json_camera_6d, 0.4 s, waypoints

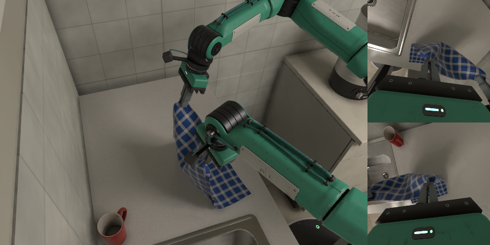R -1 -64 926, -29 75 60, -32 -66 68, 4. L 67 97 803, -11 47 87, -52 -78 35, 5. Camera 973, 1 -66 -75
{"right": {"position": [-0.001, -0.064, 0.926], "rotation": [-0.904, -0.005, -0.429, -0.317, -0.664, 0.677], "gripper": 0.004}, "left": {"position": [0.067, 0.097, 0.803], "rotation": [-0.847, 0.415, -0.334, -0.520, -0.777, 0.354], "gripper": 0.005}}

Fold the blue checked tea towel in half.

{"right": {"position": [-0.035, -0.035, 0.945], "rotation": [-0.821, -0.134, -0.555, -0.319, -0.698, 0.641], "gripper": 0.001}, "left": {"position": [0.044, 0.120, 0.825], "rotation": [-0.833, 0.175, -0.525, -0.414, -0.827, 0.381], "gripper": 0.004}}
